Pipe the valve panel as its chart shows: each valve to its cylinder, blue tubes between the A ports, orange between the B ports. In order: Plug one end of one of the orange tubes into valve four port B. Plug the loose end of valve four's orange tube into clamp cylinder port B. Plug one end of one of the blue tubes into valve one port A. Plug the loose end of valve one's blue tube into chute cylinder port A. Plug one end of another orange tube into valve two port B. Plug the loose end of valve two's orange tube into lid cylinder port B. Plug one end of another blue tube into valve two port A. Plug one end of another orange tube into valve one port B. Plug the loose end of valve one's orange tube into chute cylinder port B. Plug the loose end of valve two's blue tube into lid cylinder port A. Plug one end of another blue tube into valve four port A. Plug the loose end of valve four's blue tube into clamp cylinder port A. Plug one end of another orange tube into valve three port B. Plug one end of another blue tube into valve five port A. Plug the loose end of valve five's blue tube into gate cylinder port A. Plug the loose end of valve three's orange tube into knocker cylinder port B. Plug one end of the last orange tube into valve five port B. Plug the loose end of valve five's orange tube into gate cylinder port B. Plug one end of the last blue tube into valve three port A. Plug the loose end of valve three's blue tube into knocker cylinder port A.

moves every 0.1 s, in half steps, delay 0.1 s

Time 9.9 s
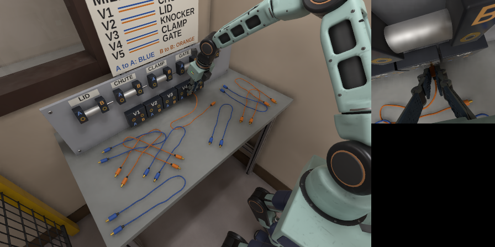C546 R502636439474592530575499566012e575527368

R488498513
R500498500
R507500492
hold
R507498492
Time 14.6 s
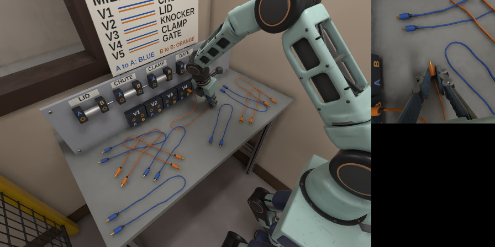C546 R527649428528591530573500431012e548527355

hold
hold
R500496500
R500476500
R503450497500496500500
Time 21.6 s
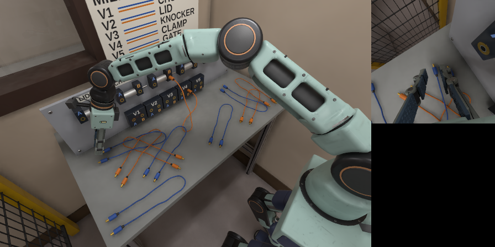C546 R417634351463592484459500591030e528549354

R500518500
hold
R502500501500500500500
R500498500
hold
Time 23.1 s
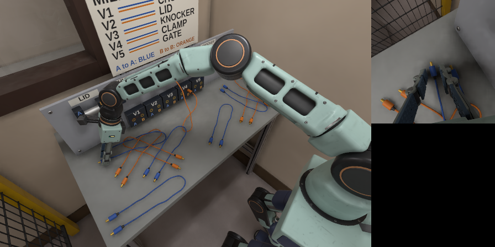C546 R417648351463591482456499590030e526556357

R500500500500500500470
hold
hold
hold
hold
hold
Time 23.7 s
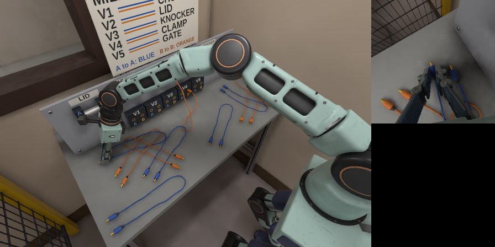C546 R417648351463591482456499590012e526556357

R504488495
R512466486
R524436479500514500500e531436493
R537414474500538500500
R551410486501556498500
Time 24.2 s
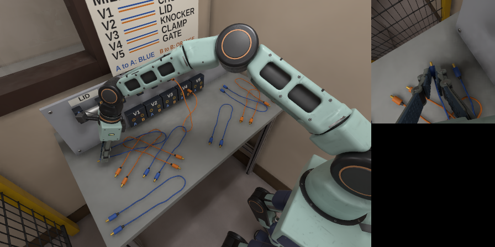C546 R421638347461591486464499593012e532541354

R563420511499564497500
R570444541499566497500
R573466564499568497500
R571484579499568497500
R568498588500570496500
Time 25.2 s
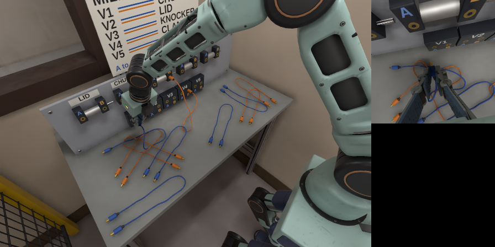C546 R449629380473592530574500567012e537521335

R481536525e476534522
R488520514e487518510
R494508504499500502500
hold
hold
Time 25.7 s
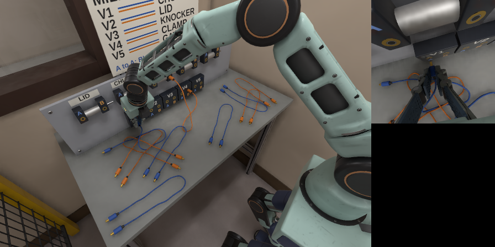C546 R445636385474591531576500565012e534526338

hold
hold
hold
R496500505
R492500510502498501500
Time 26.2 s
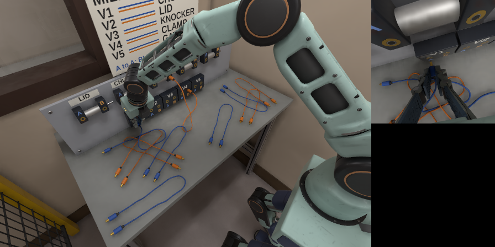C546 R445636385474591531576500565012e534526338

R491500511
R491500511
R488498513
R487498516
R483496521
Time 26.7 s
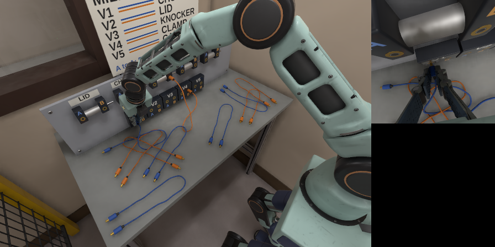C546 R443636387474592531576500565012e532529340

R479496524
R481498525
R487500516
R495500507
R503500499
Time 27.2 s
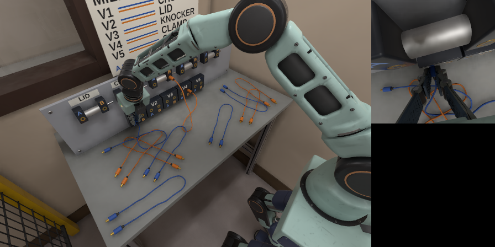C546 R442636389475592530576500565012e532530341

R503500497
hold
hold
R503498499500500500513
hold
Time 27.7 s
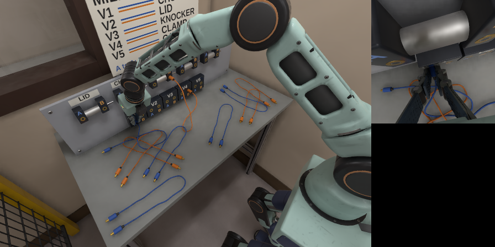C546 R442636389473591531576500565012e532529340

hold
R501502498
R503502497
R505496493
R510480487
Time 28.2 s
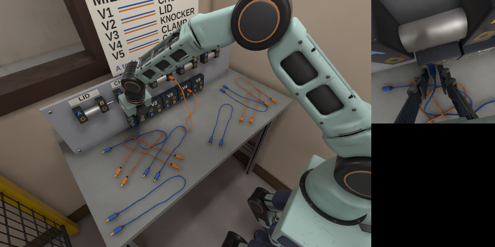C546 R443636388473591531576500565025e533528339

R516464476500498500500
R516450461501480498500
R508444449503458497500
R486456449505444498500
R463476453505440498500
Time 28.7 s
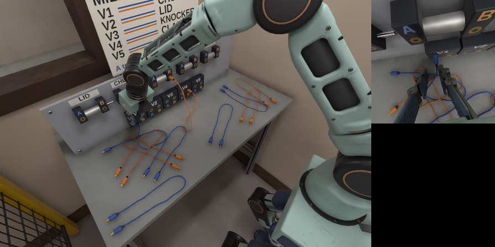C546 R445624378468591527560498580025e542519337

R445492460505436498500
R438500466507436499500
R437508470506436500500
R437514470506434502500
R442522474505436504500
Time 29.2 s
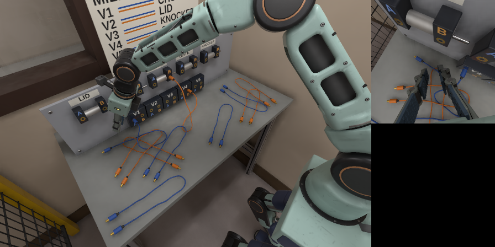C546 R430623368458590510504491600025e539529349

R443530475504438506500
R456536480504446506500
R470538488502460505500
R481534492501476503500
R491528496
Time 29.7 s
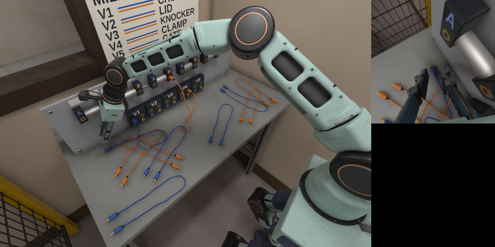C546 R418632363455589491457487589025e533547358

R495514496
R498504499
hold
hold
R502520501498498504500e505514515
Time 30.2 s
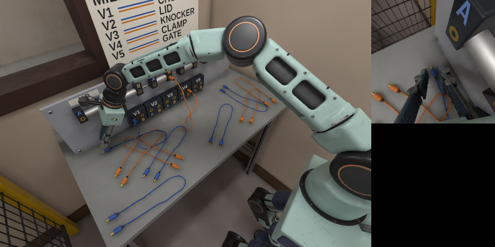C546 R417635362455589491456487589025e532548358

R501540503498498506500e506524522
R500546504
R499544502499498502500
R501538498
R500526500
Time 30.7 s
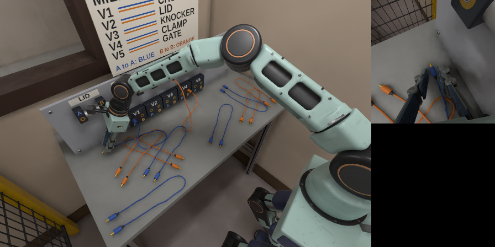C546 R417645363452587489455486588025e532553362

hold
R500504500
hold
hold
R500500500500500500475
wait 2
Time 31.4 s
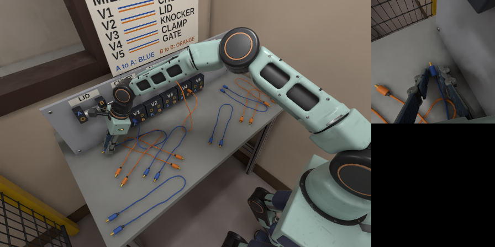C546 R417648363452587489455486588024e532555362

hold
hold
hold
R501496498
R507476492
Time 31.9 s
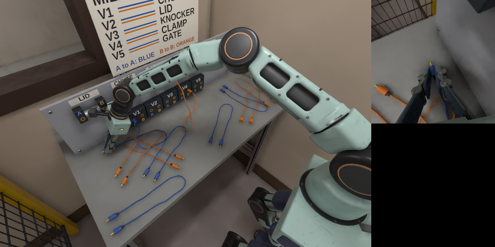C546 R417648363452587489455486588012e532555362

R516450483500506500500
R524422473498528499500
R532406470494550498500
R540400475494562498500
R547402487493568497500
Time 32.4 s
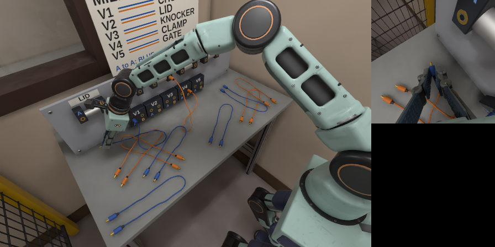C546 R422632357450587497474488596012e537536354

R556410499493568497500
R567416515493570497500
R576424531494570500500e546440430
R577436544494570500500
R561456568495570502500
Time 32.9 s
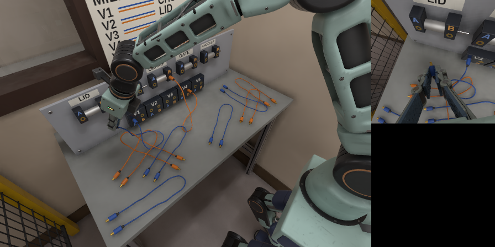C546 R441606360457587524543496590012e551509327

R537476584495566502500
R502502579497546501500
R476520564500522500500
R471524544
R478516528
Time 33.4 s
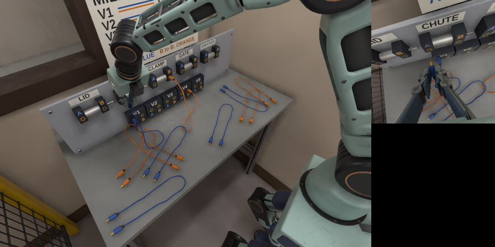C546 R444604379469588536576500565012e544514329

R488506513502500501500
R497502503
hold
hold
hold
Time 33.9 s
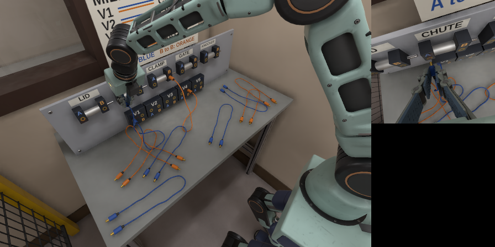C546 R442606381469588537576500565012e542515329

hold
hold
R497500503499502502500
R493500508501504503500
R489500511
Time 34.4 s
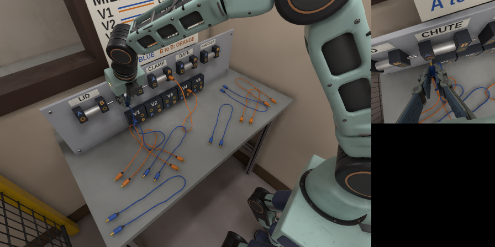C546 R442605382469587537577500564012e542515329

R489500511
R490498513
R487496516
R483494521
R479494524
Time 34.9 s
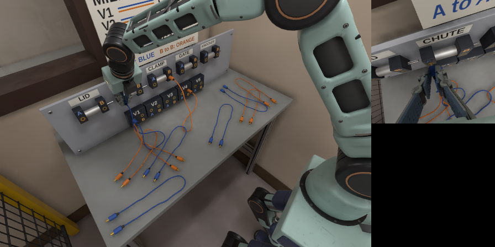C546 R439605384470588537577500563012e539518332

R482496523
R486500518
R498500506
R506500496
R507500494
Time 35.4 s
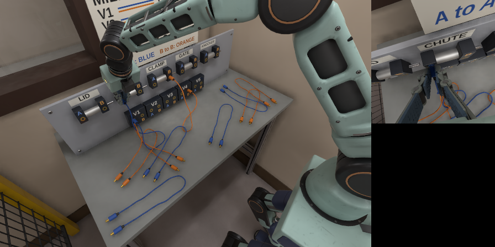C546 R438606385469588537577500563012e539519332

hold
hold
hold
hold
hold
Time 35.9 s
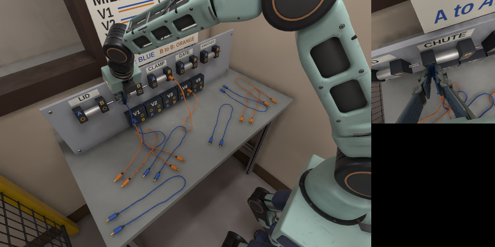C546 R438606385468587538577501564012e540518331

hold
hold
hold
hold
hold
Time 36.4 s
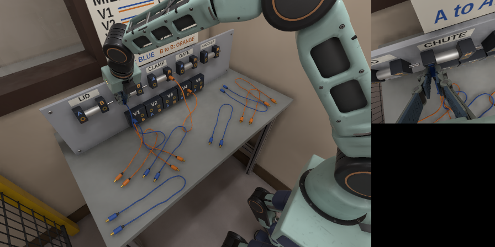C546 R438606385468587538577501564012e540518331

hold
hold
hold
hold
R507498494498500499518
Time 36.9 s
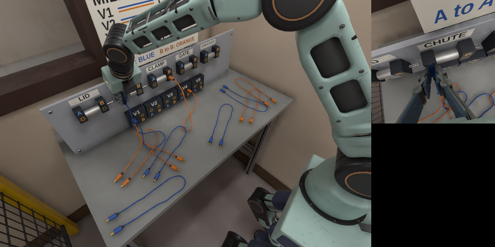C546 R438606385468587538577501564012e540518331

R506500496
R501498498
R501502498
R502500494
R506498492
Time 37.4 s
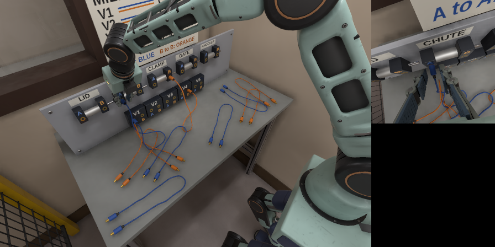C546 R439606384468587538577501564030e540517331

R516488481
R530476465501496498500
R535468436499474497500
R530470417497450497500
R512480412497436497500
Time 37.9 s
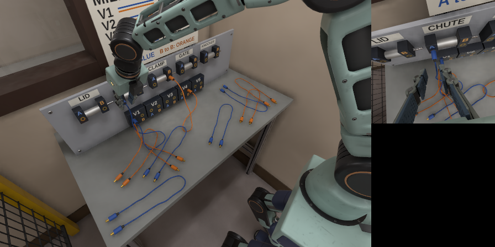C546 R446600371463587531563500577030e551509326

R492492408497428497500e539490527
R475504408497426497500
R466514415497426497500
R462530418498424495500
R467546428500426496500
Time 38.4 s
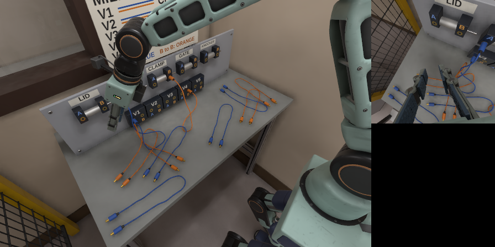C546 R440602346455589501499499600030e554511336

R474562442499428497500
R481576456499428497500
R489586469499428497500
R494588478501430498500
R497578486500440500500
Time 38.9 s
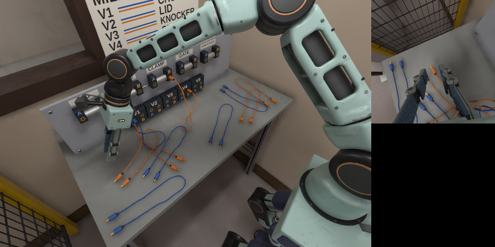C546 R436623335468591474436499577030e541532354

R498566488500452500500
R499548493502472501500
R500534496502490501500
R501518498
R500506500500500500500
